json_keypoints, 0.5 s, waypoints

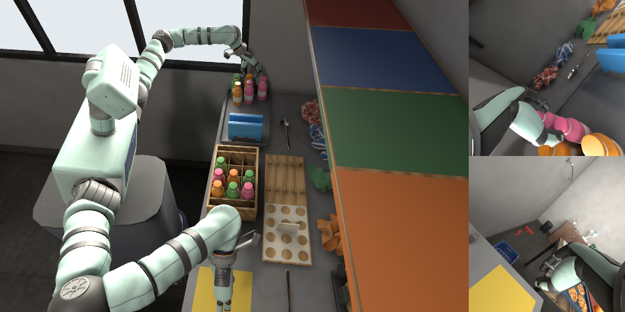R 441 -443 942, -2 -13 -99, -14 -98 14, 11, tips 13 27 105, 18 51 105, 3 52 105. L 595 485 943, 0 -1 -100, -97 25 0, 43, tips 13 -12 104, 17 -67 105, 4 -67 105. Base. Camera 449 -569 1645, 5 63 -77, 100 -6 1
{"right": {"points": [443.3, -426.5, 1060.6, 443.1, -427.3, 939.6, 438.6, -457.9, 943.9], "thumb": [12.6, 27.2, 104.6], "index": [17.6, 50.7, 105.2], "middle": [3.2, 51.5, 104.7]}, "left": {"points": [595.0, 486.0, 1063.0, 564.3, 493.0, 943.1, 624.9, 477.1, 943.0], "thumb": [12.7, -11.6, 104.5], "index": [17.5, -66.5, 105.1], "middle": [3.6, -67.0, 104.8]}, "base": [0.0, 0.0, 0.000]}

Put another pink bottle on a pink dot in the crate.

{"right": {"points": [443.1, -426.9, 1060.7, 442.8, -428.0, 939.7, 438.4, -458.0, 943.8], "thumb": [12.4, 27.3, 104.6], "index": [17.3, 51.1, 104.6]}, "left": {"points": [595.3, 489.4, 1022.8, 565.4, 497.2, 902.7, 626.3, 481.7, 903.0], "thumb": [12.8, -11.0, 104.5], "index": [17.4, -66.5, 105.1]}}
